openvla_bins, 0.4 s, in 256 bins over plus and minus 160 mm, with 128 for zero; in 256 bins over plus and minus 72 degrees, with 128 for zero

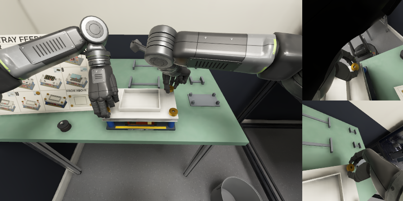R 76 -51 489, 0 69 72, 62 -57 54, 23, tips 14 27 124, 25 66 126, 6 65 125, -10 43 56, -22 41 51. L -150 28 412, 1 69 72, -18 -71 68, 24, tips 15 -28 124, 24 -68 126, 6 -65 125, -10 -43 56, -22 -42 51. Base. Head 1 35. Camera 422, 0 -69 -72

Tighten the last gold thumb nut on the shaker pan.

128 129 128 128 75 72 80 128 126 128 128 131 128 128 131 128 128 128 128 128 128 128 128 129 127 128 74 73 82 128 131 128 128 125 128 128 126 128 128 128 128 128 128 128 128 128 128 128 128
